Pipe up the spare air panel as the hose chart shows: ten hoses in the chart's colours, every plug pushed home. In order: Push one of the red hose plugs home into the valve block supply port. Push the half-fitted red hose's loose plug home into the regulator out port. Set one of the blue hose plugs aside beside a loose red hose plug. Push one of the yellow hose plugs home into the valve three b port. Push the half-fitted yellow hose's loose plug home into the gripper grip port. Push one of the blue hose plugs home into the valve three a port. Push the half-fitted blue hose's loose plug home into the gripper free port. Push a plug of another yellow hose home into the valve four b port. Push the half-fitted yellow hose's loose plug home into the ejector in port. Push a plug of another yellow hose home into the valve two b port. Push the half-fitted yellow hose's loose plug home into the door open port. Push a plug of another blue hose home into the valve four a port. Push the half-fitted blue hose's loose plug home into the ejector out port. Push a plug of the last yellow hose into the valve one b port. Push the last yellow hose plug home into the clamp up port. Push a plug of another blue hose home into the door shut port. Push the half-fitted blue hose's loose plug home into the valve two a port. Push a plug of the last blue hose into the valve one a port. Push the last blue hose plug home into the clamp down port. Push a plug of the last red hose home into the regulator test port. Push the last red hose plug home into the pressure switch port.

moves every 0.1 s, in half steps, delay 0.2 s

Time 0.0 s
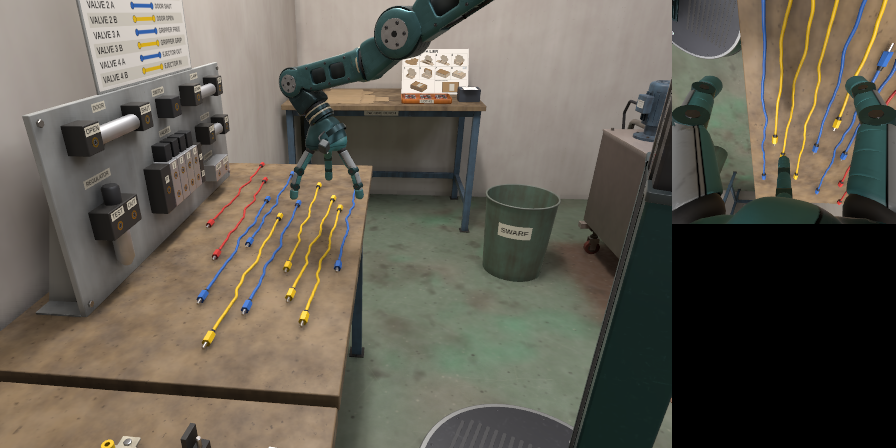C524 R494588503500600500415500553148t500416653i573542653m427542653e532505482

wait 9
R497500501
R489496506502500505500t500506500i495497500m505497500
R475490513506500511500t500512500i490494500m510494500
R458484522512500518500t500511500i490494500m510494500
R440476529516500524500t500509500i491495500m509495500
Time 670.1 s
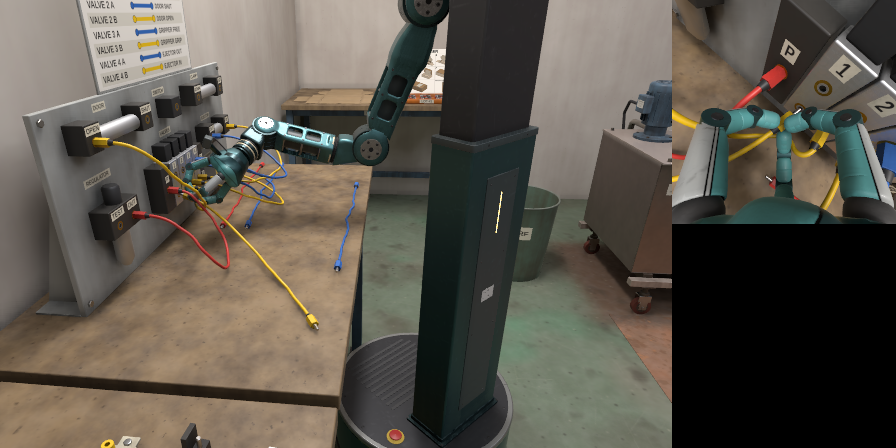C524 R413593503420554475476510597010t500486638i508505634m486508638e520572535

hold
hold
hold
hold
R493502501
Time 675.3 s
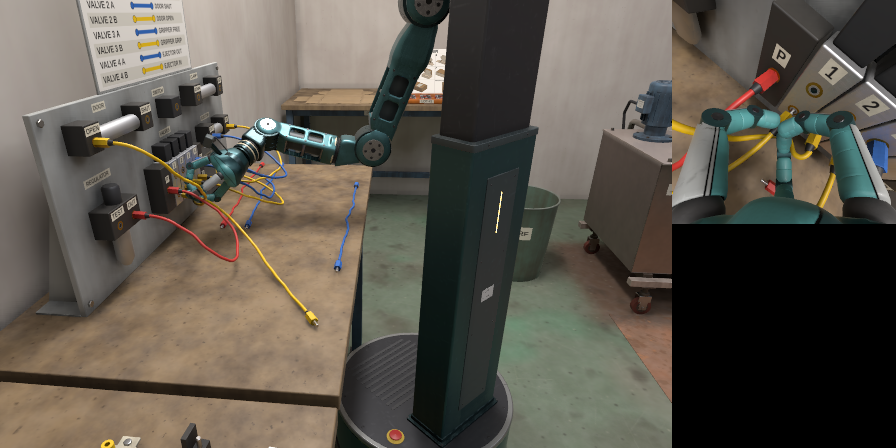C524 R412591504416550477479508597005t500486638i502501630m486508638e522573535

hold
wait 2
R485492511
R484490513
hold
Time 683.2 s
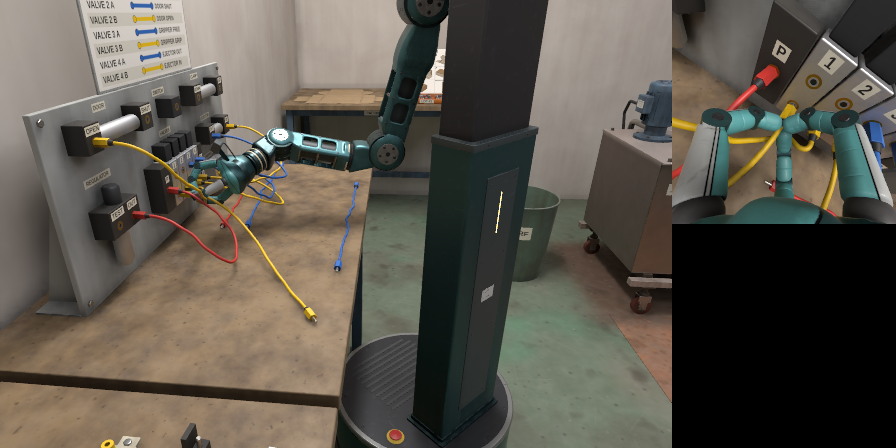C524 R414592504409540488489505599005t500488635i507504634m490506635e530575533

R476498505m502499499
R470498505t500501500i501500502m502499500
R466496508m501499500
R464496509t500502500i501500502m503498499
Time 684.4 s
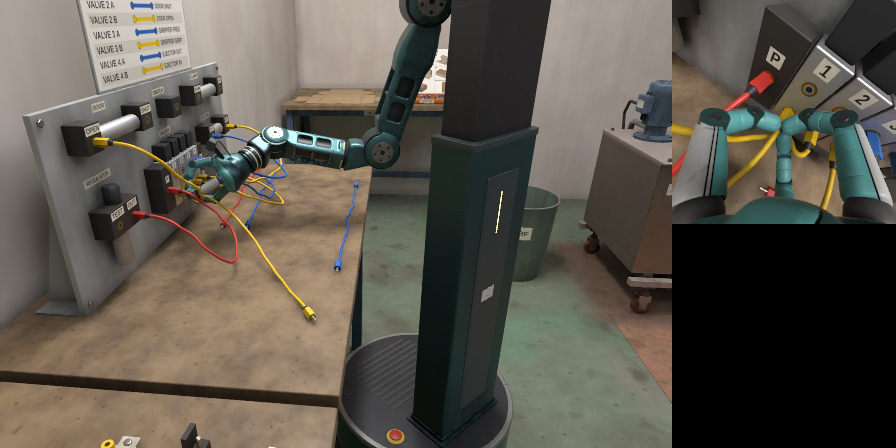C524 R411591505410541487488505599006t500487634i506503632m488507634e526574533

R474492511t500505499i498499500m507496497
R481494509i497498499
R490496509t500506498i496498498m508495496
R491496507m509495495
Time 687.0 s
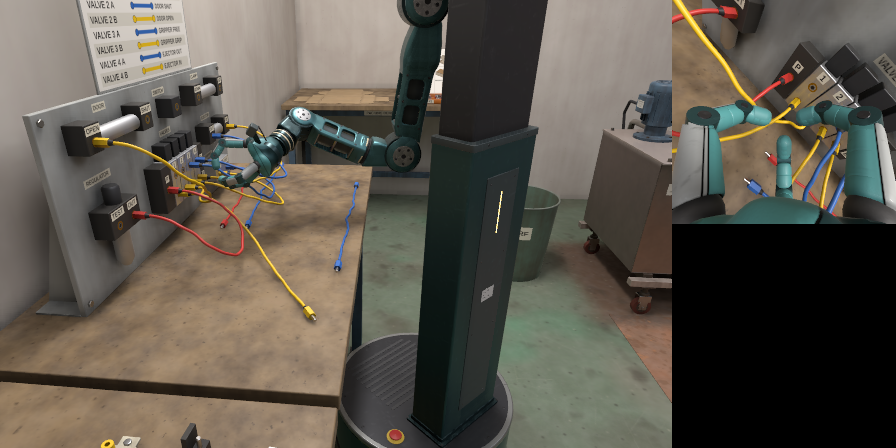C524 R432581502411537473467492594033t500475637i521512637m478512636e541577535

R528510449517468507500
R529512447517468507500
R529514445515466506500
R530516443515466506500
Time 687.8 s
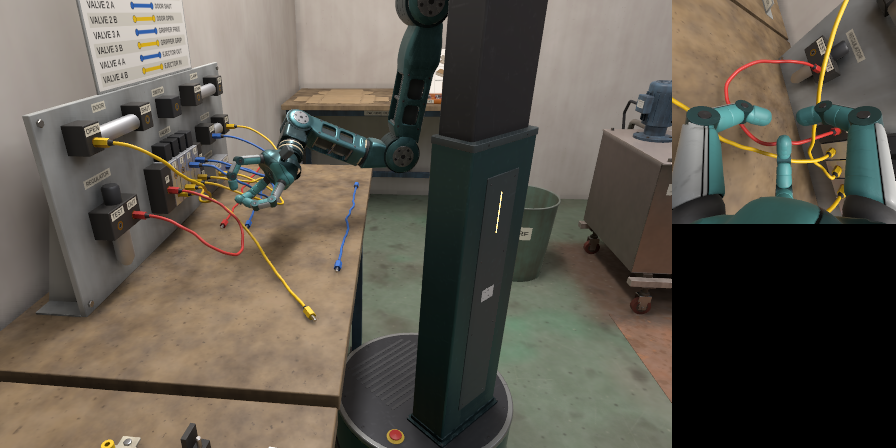C524 R447585478429538441430466563032t500475636i521512637m479512636e538576533

R530518443514466508500
R532518444514466508500
R531518446513466505500
R529518445513466505500
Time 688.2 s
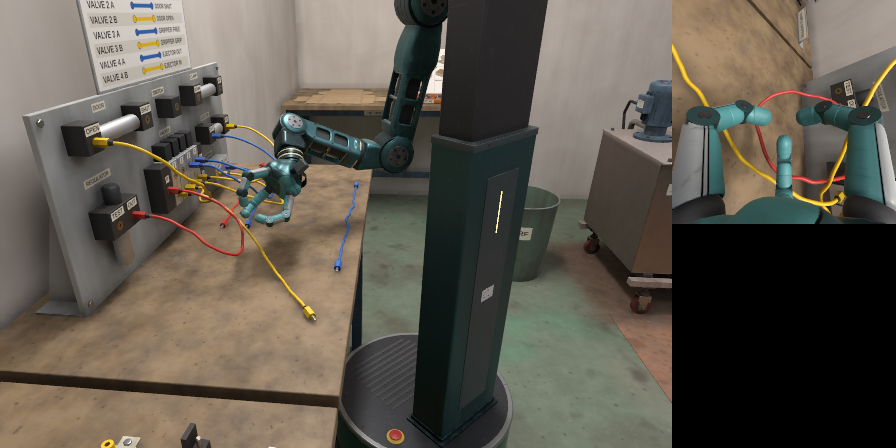C524 R454590465443542429419457540032t500475636i521512637m479512636e534576530

R529518445514466508500
R530516443514466508500
R532516444514466508500
R532516444514468508500
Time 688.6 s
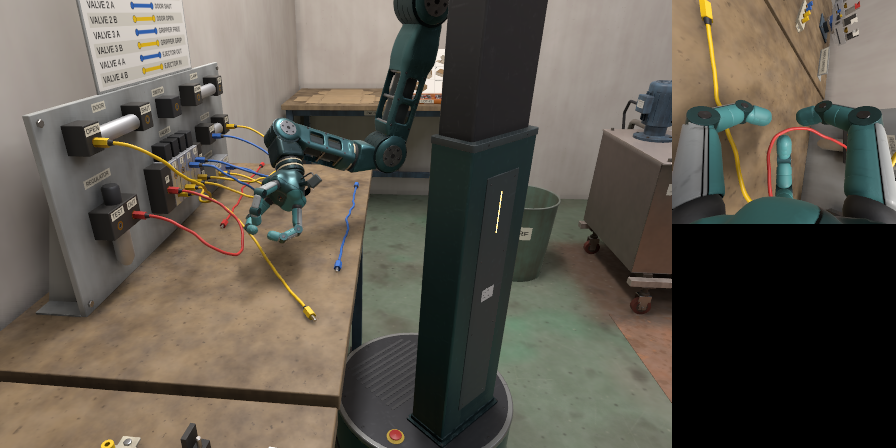C524 R461594453460547421415449513032t500475636i521512637m479512636e528574526

R532516444514468508500
R533516442514466508500
R532518444513466505500
R533520447514468504500
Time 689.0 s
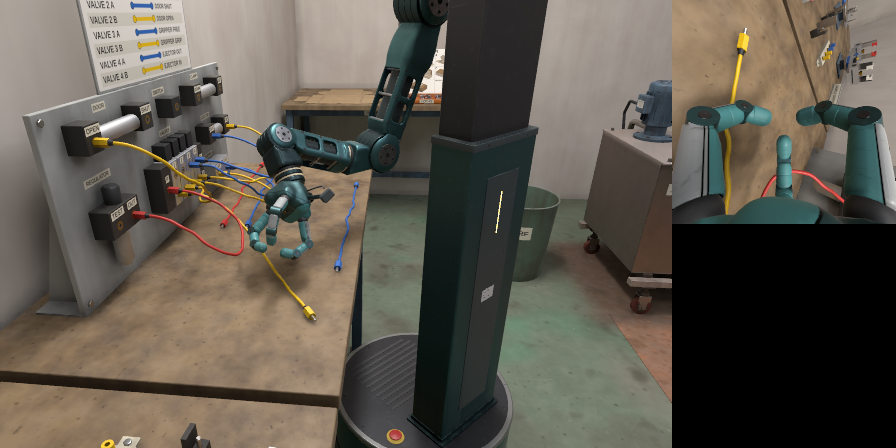C524 R469598440477553419418444487032t500475636i521512637m479512636e523571519

R533522453514470502500
R533524457515472500500
R526524468514478497500
R518522477512484496500
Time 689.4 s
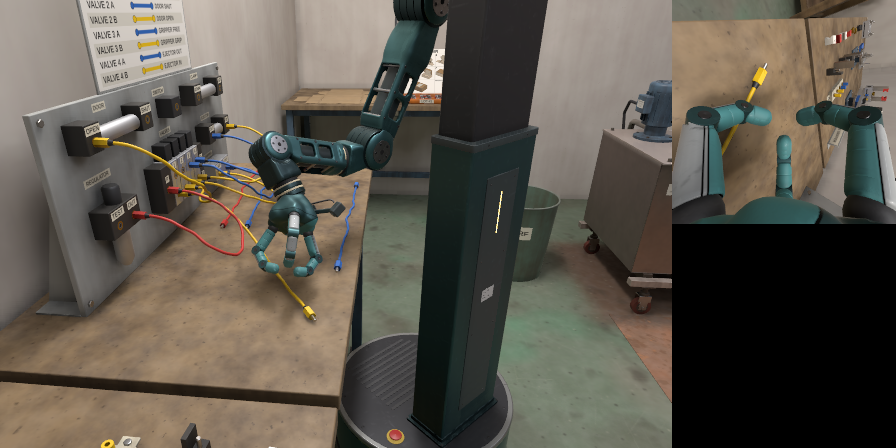C524 R477603429495561421427444461032t500475636i521512637m479512636e518567509

R512516488509488495500
R507510494506494496500
hold
R502502501
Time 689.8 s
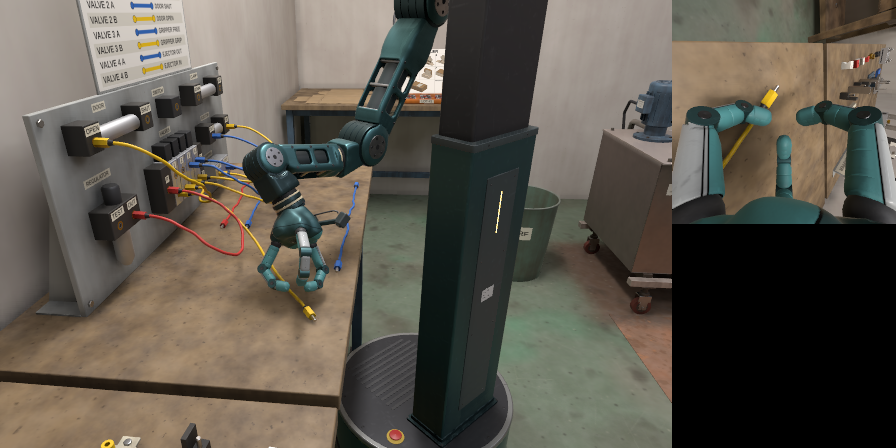C524 R482607423507568427432450447032t500475636i521512637m479512636e514562502

hold
R500500500
R500500500501498498500
R503504497504496495500
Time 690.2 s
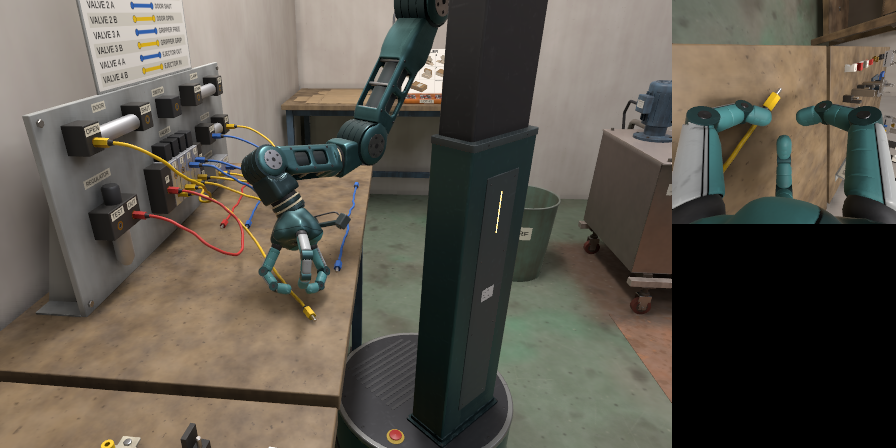C524 R482608423508569428432451446032t500475636i521512637m479512636e514562501

R506508492508492492500
R511518485514486488500
R514526482515484485500
R512528486512488488500
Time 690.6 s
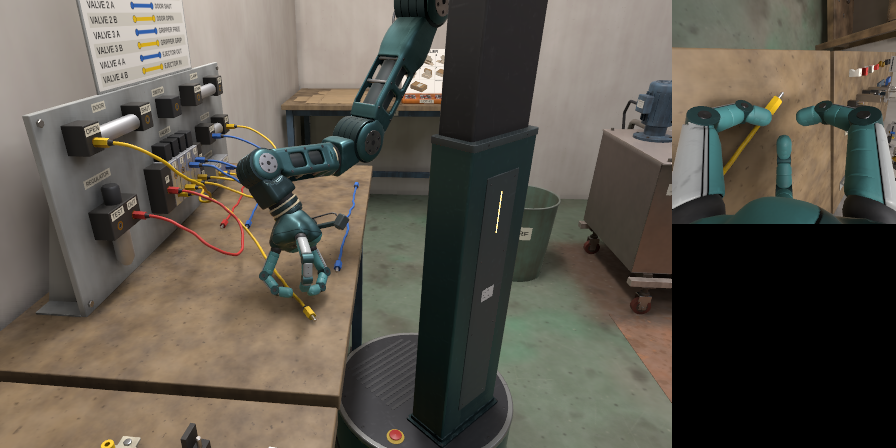C524 R483610422514571431432456441032t500475636i521512637m479512636e511559498

R508524490508492492500
R506518496
R503512499503498499500
hold
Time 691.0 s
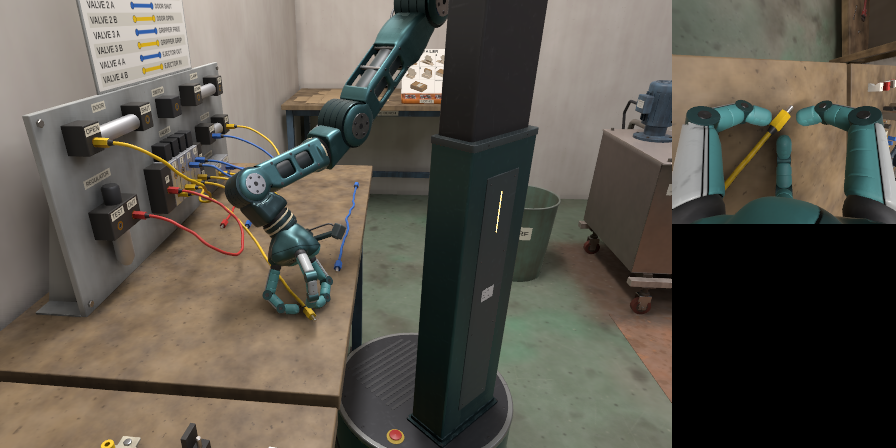C524 R486616419526574438435467432032t500475636i521512637m479512636e504548489

hold
hold
Rt500503501i496498500m503498501
Rt500509501i491495500m508495501
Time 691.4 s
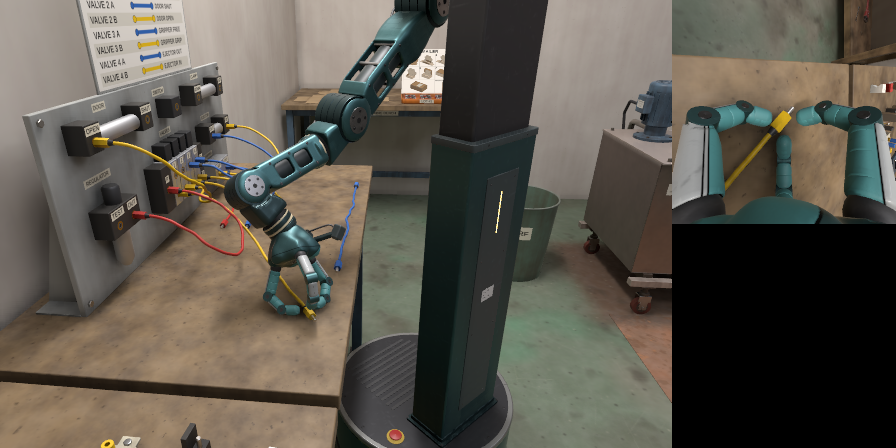C524 R486616419526575439435467431032t500476636i521512637m479512636e503545487

Rt500511501i490494500m510494501
Rt500501499i497498498m503498498
R504506502t500504496i492496495m507496495
Rt500507494i490494492m510494492
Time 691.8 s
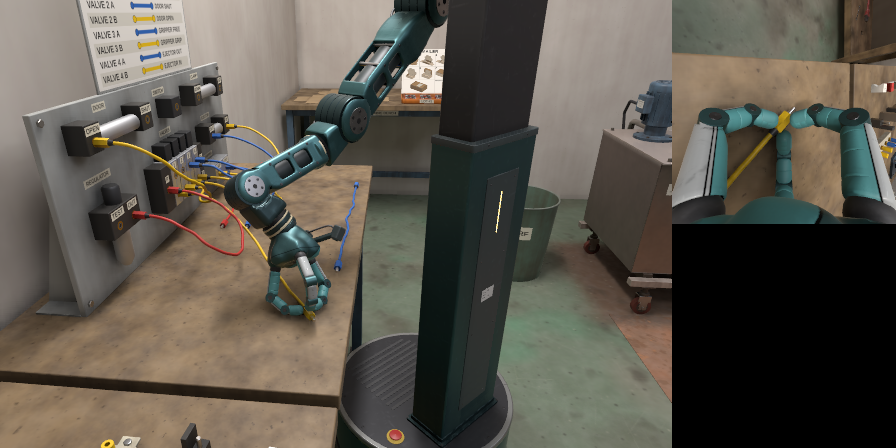C524 R486616419526575439435467431015t500484638i513508637m486508637e503545487

hold
Rt500508496i495497497
Rt500508495i500500501m510494493
Ri502501503
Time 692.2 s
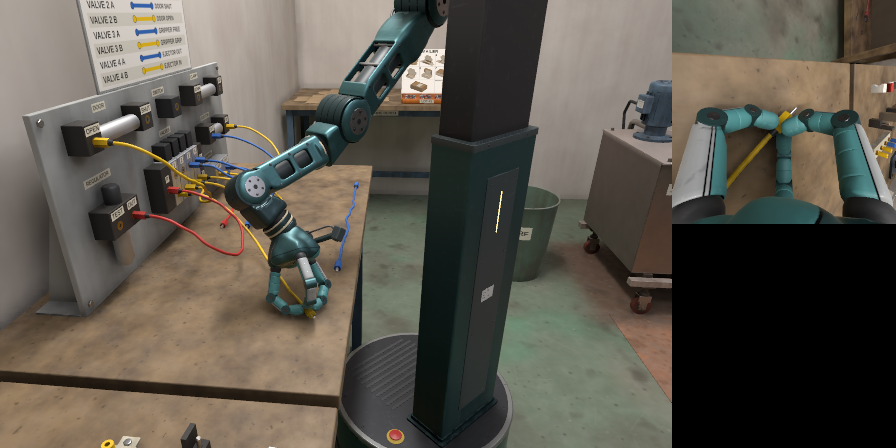C524 R486616419526575439435467432008t500484636i504502630m487508636e503545487

Rm510493493
hold
Rm510493493
Ri500500501m509493492
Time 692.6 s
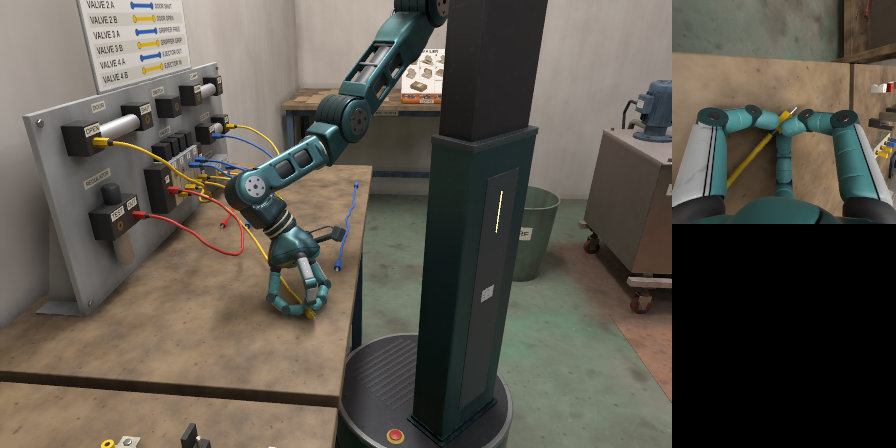C524 R486616419526575439435467432008t500485636i505503631m487508636e503545487

Rm509493492
Rm509492492
Rm509492492
Rm509492492
Rm509492492
R504502502i500500501m509492492
R504496502m509492492
R504486502m509491492
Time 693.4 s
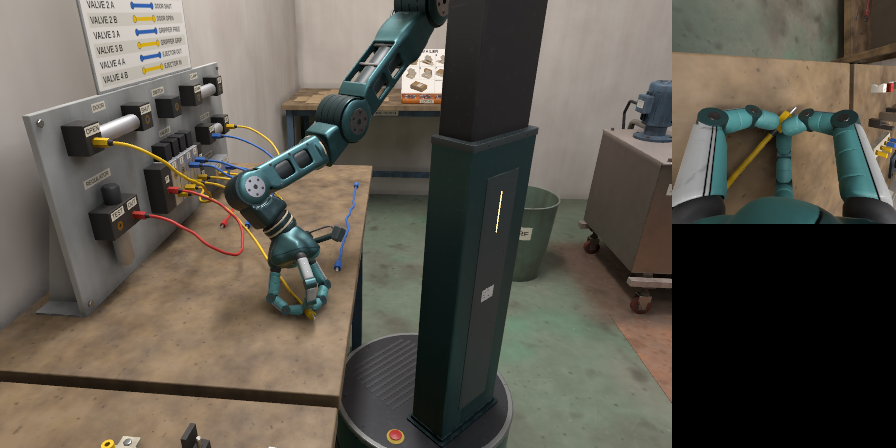C524 R486616419526575439435467432008t500485636i505503631m487508636e503545487

R500474500t500505496i503501503m507493494
R499470502497504503500i504502503m506493494
R499474502489510511500m506493494
R503482503486512514500t500506496i501500501m507492493
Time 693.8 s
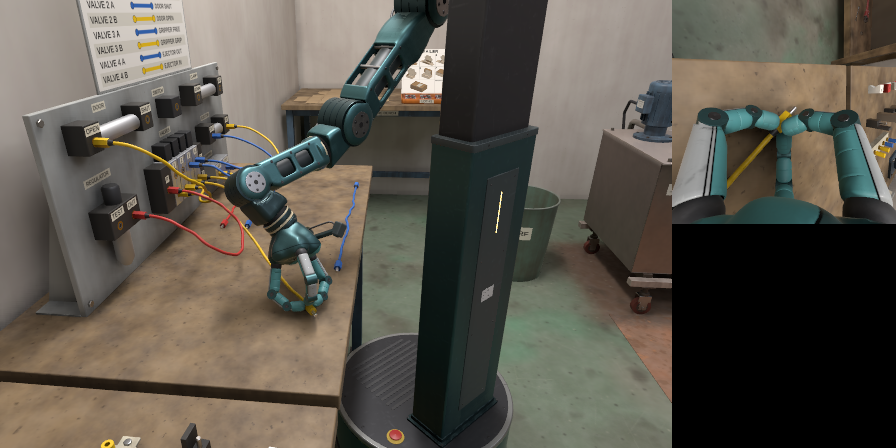C524 R486613419526575439435467431008t500485636i505503631m487507636e504547488

R504490502490506509500i498498499m508492493
Rt500505496i500499500m506493494
R498500499m506493494
Rm506493494
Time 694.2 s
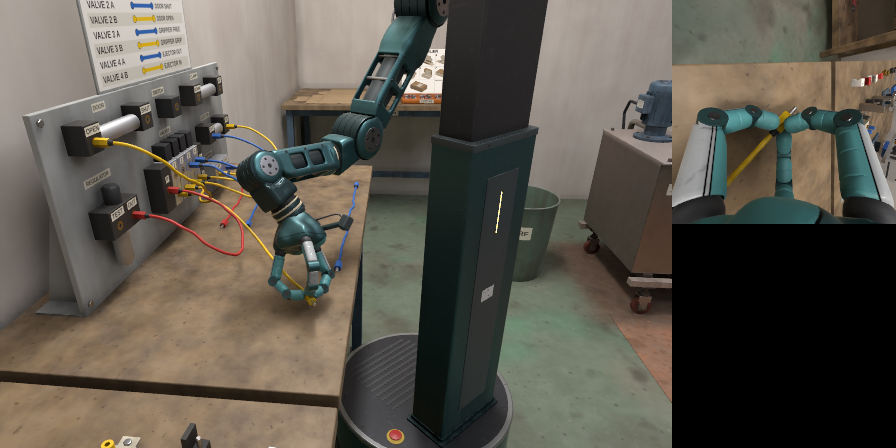C524 R486609420517572433434458438010t500485636i508505633m487507636e511557495

Rt500505497m506493495
R499496502498502499500m506493495
R490488502498506499500m506493494
R476478505496512498500m506493494
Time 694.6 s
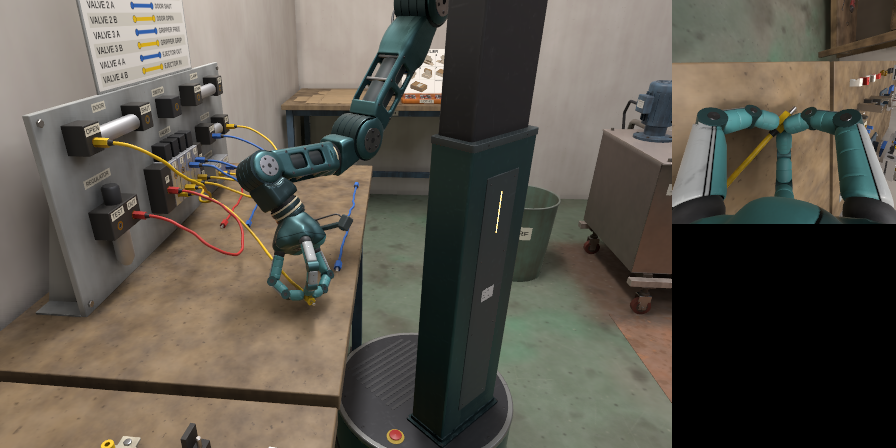C524 R486609419517572432434457438010t500485636i508505633m487508636e511557495

R461466510494522498500m506493494
R449462518492528494500m506493494
R442456526490532494500i501499500m506493494
R440454534490534494500i501499500m506493494
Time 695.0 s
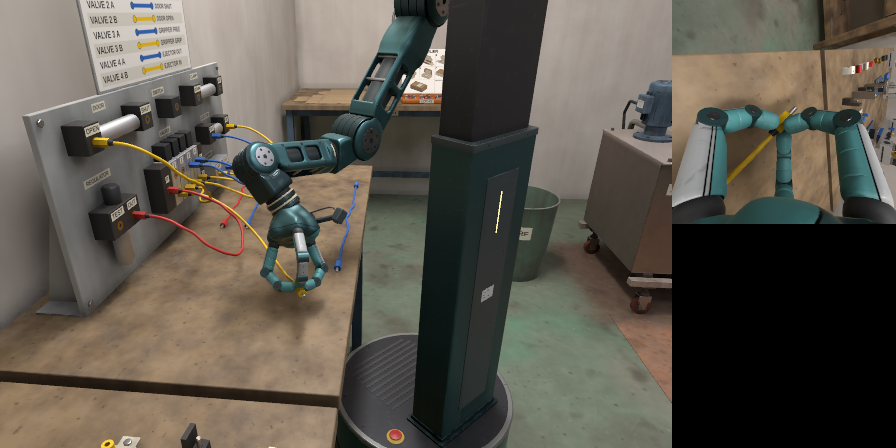C524 R481604420511570429428457447010t500485636i508504633m487508636e510558497

R442454541488534493500i501499500m506493494
R443454543488534493500i501499501m506493494
R446452547489532491500i501499501m506493494
R450450553487532490500i501499501m506493494
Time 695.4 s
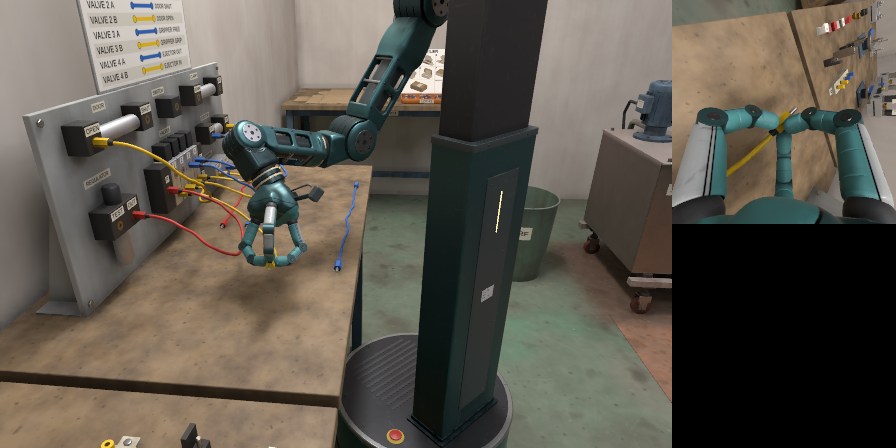C524 R468594427496563423415457470010t500485636i508505633m487508636e508560505

R454450559487532490500i501499500m506493494
R459450563487534490500t500506496i500499500m506492494
R462448566487532490500t500507496i499498500m507491493
R468448571486532488500t500508495i498497499m508491492
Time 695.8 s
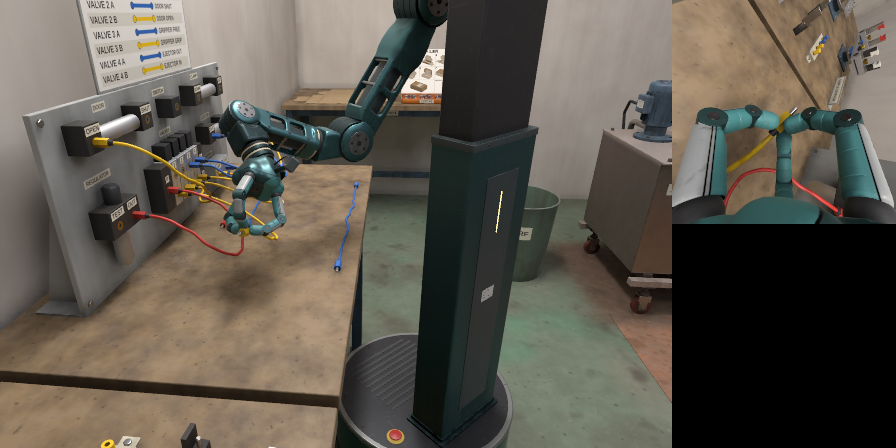C524 R456583439480557420407463496010t500484636i508505633m487508636e507563513

R474446578484532487500t500507496i499498500m507491493
R480446580483530489500t500508495i498498499m508490492
R486446585485530489500t500508494i498498499m509490491
R494446588484530487500i499498499m509490491
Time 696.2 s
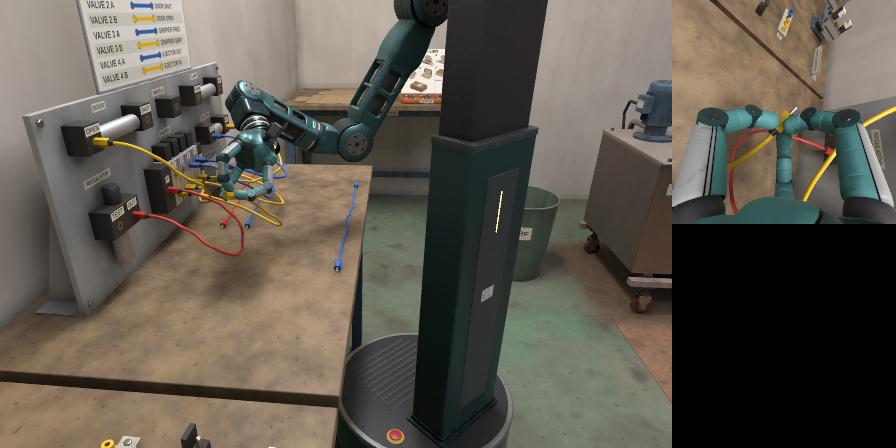C524 R448572454465551422407472523010t500484636i507504632m487508636e508566522

R500446589484528487500i499498500m509490491
R504448590485528485500i500498500m509490491
R507452592485530485500i500498501m509490491
R511454593484530487500i500498501m509489491
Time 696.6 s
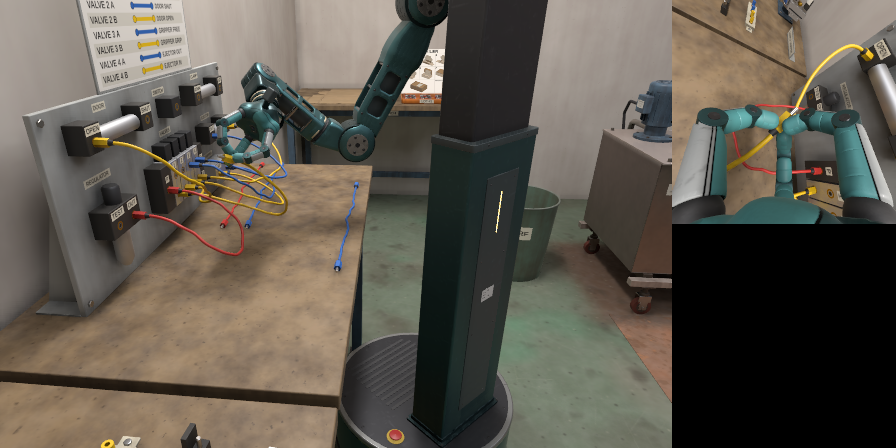C524 R446559474453546425412485546009t500484636i506504632m487508636e511568531

R514458592486528488500i500498501m509489491
R512462592486530486500i500499500m509489490
R506466589486530486500i500499500m509489490
R500470589486530486500i501499500m509489490
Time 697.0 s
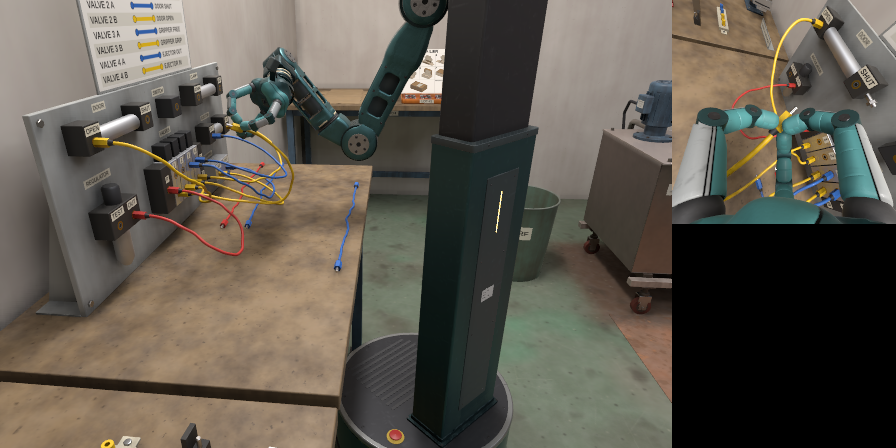C524 R448549495442544432424501565009t500484636i506504632m487508636e515570539

R490476587486530488500i501499501m509489491
R480480589486530488500i501499501m508489491
R476482594486532488500i501499501m509489490
R476482598487532490500t500506496i504500503m507491493
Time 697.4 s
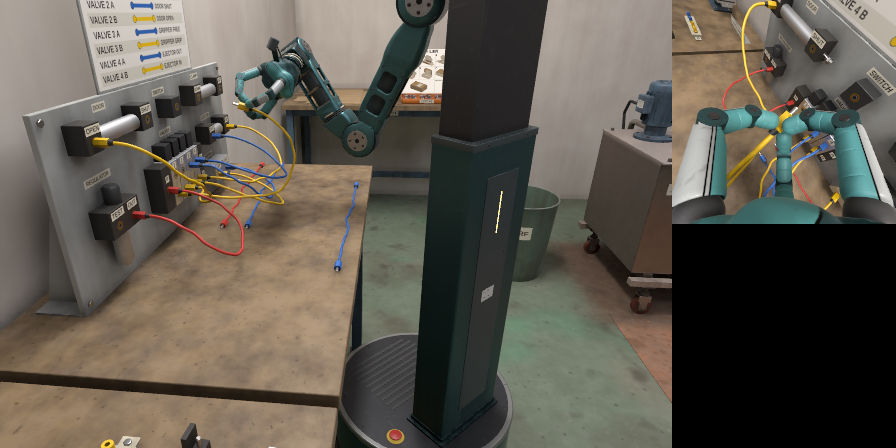C524 R447542514432544442442516580009t500484636i506504632m487508636e517570547

R477486601486528492500i504500503m507492493
R479490602489526491500t500507495i502499502m508491492
R480492604492524492500t500506495i502499501m507492493
R481498603496520494500t500507495i501498500m508492492
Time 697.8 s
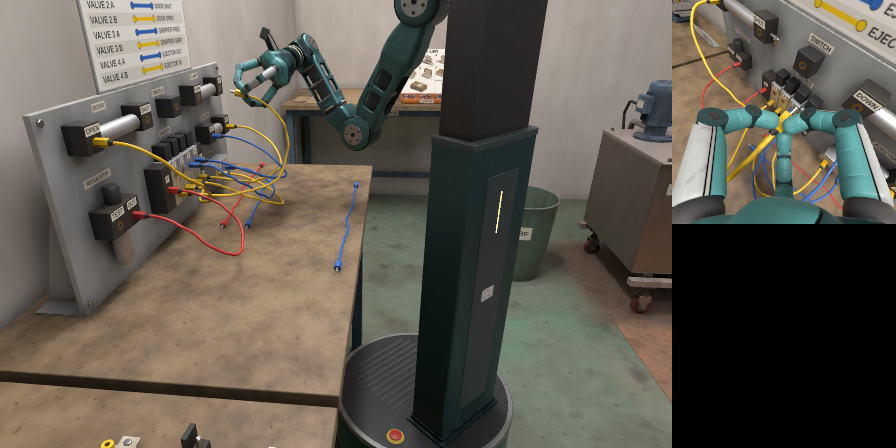C524 R442539536424544453462529588010t500484636i508504633m487508636e516568556

R479504602499514497500t500506496i502499501m507492493
R479508604501512498500i502499501m507492493
R480510604501510498500i501498501m507492493
R482512601503508499500t500507495i500497500m508491492
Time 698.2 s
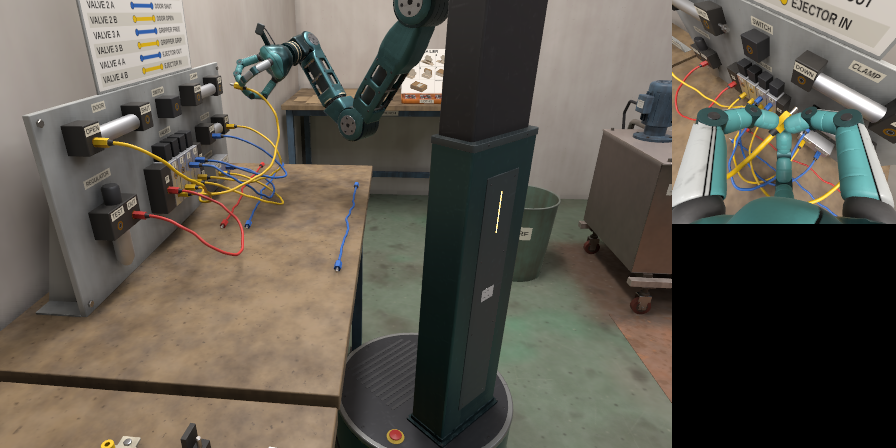C524 R437538559420546462477534591011t500484636i508505633m487508636e515564565

R482514594502508501500t500508494i498497499m509491491
R477516581i498496498m509490490
R472518558500504500500i498496499m509490491
R468516534500504500500t500508495i499497500m509490491
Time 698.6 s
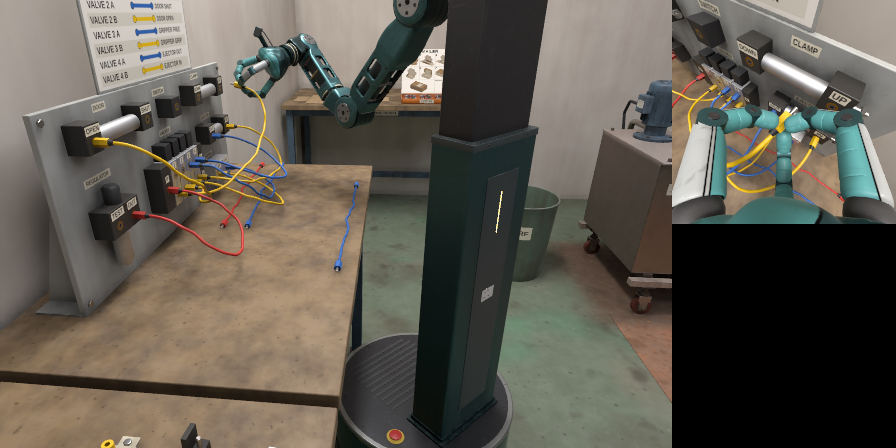C524 R433541581418546467482534592011t500484636i508505633m487508636e513557576

R473514517t500507495i501498501m509491491
R482508506t500505496i504500503m507492493
R493504501t500506496i505500504m507492493
Ri504500503m507492493
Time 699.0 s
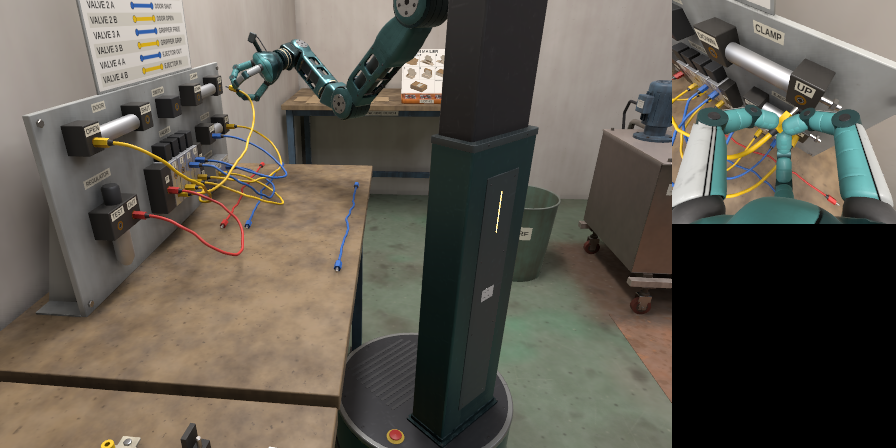C524 R426545590417546468484535592009t500484636i506504632m487508636e510553580

R500500500i503499502m507492493
Ri502498501m507493493
Ri501498501m507493493
Ri501498501m507493493
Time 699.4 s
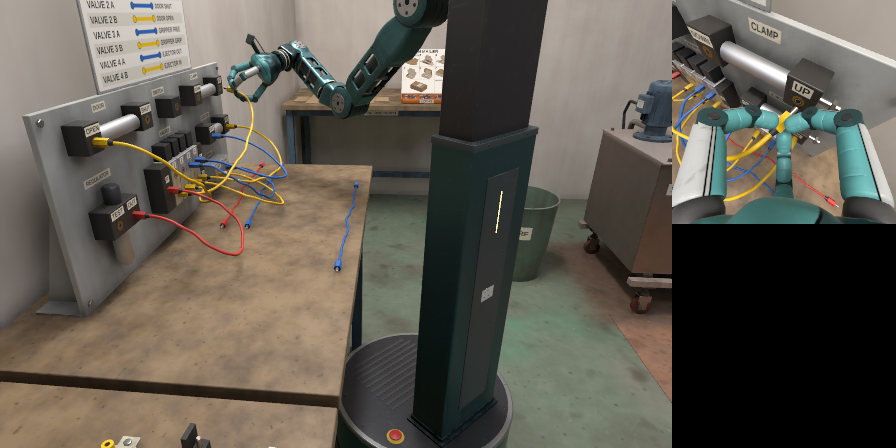C524 R426545591417546469484534593011t500484636i509505633m487508636e510553580

Ri501498501m507493493
Ri502498501m507493493
Ri502498501m507493493
Ri502498501m507493493
Ri501498501m507493493
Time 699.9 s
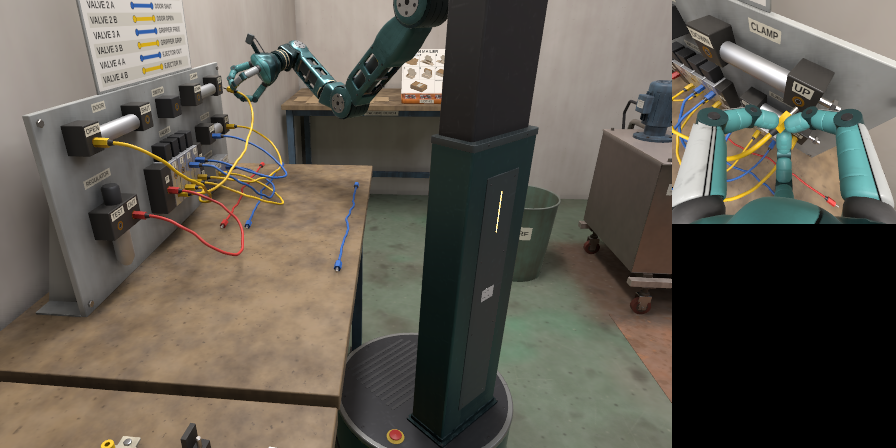C524 R425545590417546469484534593011t500484636i509505633m487508636e510553580

Ri501498501m507493493
Ri501498500m507493493
Ri501498501m507493493
Ri501498501m507493493
Ri502498501m507493493
Ri502498501m507493493
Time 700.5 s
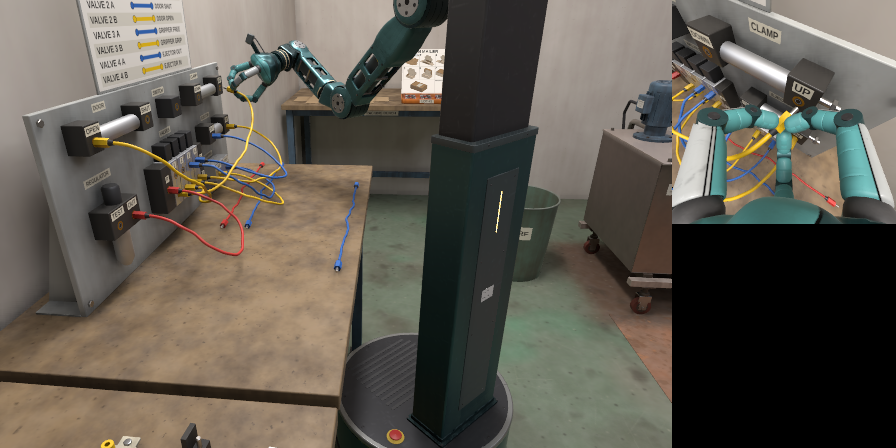C524 R425545590417546469484534593011t500484636i509505633m487508636e510553580

Ri501498501m507493493
Ri501497501m507493493
Ri501497501m507493493
R499496497500500496500i501497500m507493493
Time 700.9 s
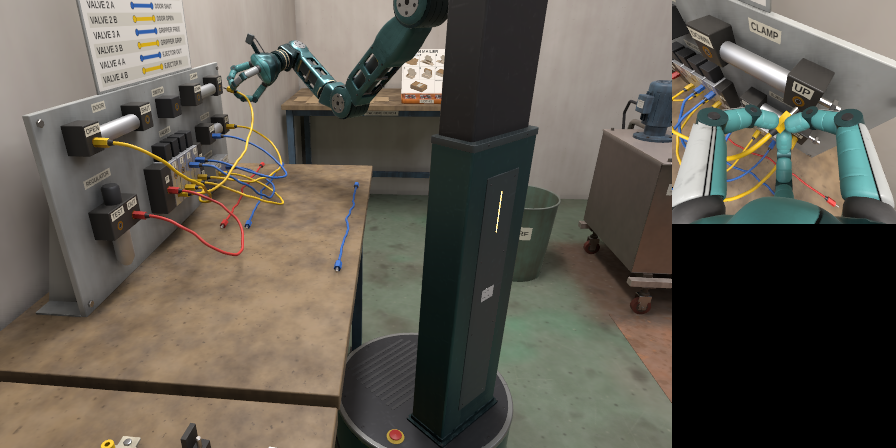C524 R425545590417546469484534593011t500484636i509505633m487508636e510553580

R495494496499498493500i502498501m507493493
R493496497i502498501m507493493
R491498501i502498501m507493493
R493500501i502498501m507493493
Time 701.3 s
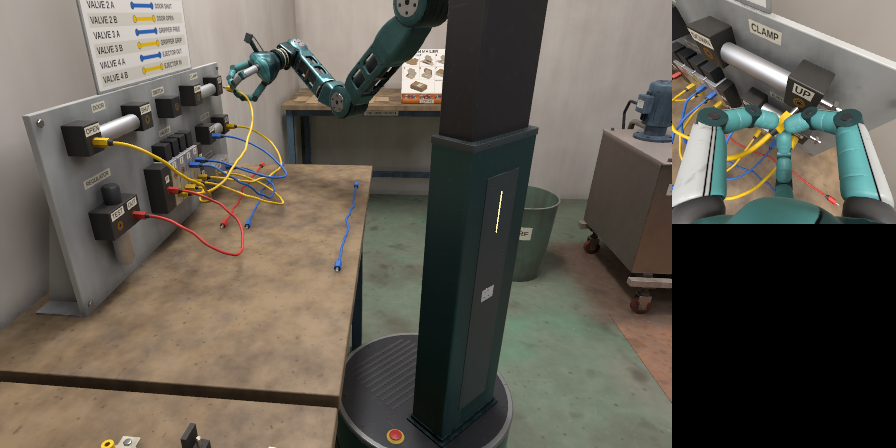C524 R425544590418548468485535592011t500484636i508505633m487508636e509552580

R496500500i502497501m507493493
Ri501497501m507493493
Ri501497501m507493493
Ri501497501m507493493
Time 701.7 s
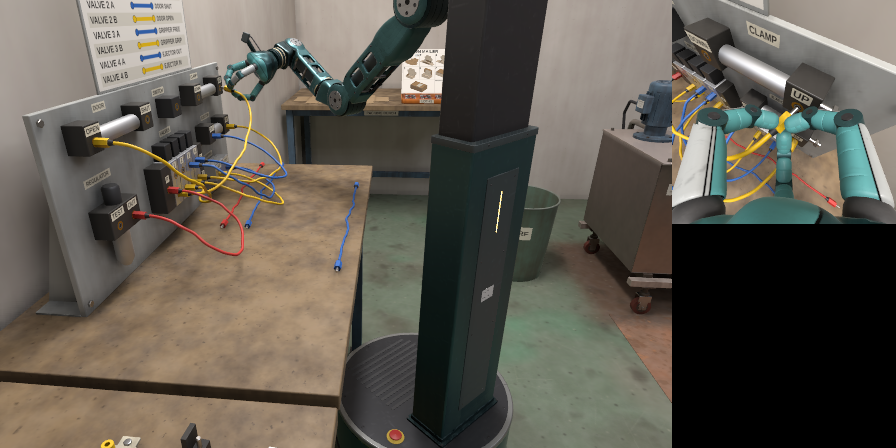C524 R424544590419548468484535592011t500484636i509505633m487508636e508551581

Ri502497501m507493493
Ri502497501m507493493
Ri502498501m507493493
Ri502497501m507493493
Ri502497501m507493493
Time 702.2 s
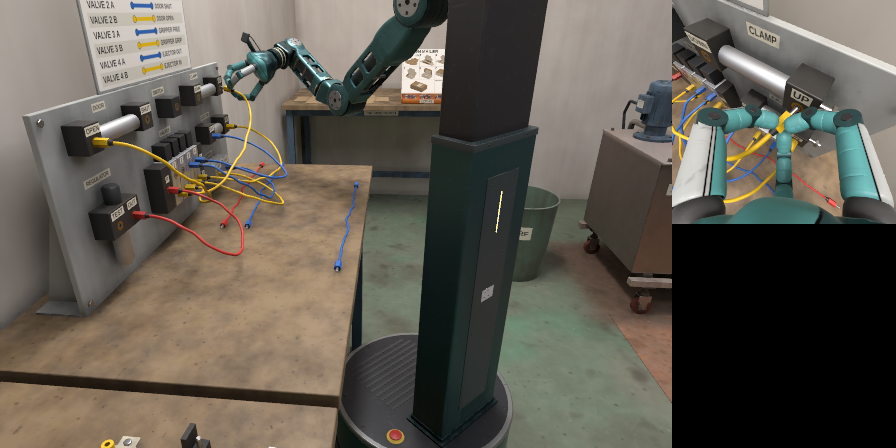C524 R423544590419548468484535592011t500484636i508505633m487508636e508551581

Ri502497500m507493493
Ri502497500m507493493
Ri502497501m507493493
Ri502497501m507493493
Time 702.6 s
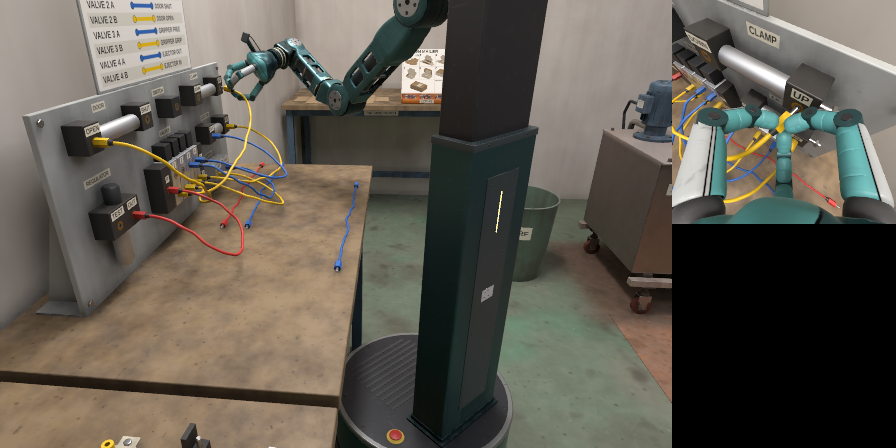C524 R423544590419548468484535592011t500484636i508505633m487508636e508551581

Ri502497501m507493493
Ri502497501m507493493
Ri502497501m507493493
Ri502497501m507493493
Ri502497501m507493493
Ri502497501m507493493
Ri502497501m507493493
Ri502497501m507493493
Ri502497501m507493493
Ri502497501m507493493
Ri502497501m507493493
Ri502497501m507493493
Ri502497501m507493493
Ri502497501m507493493
Ri502497501m507493493
Ri502497501m507493493
Ri502497501m507493493
Ri502497501m507493493
Ri502497501m507493493
Ri502497501m507493493
Ri502497501m507493493
Ri502497501m507493493
Ri503497501m507493493
Ri503497501m507493493
Ri502497501m507493493
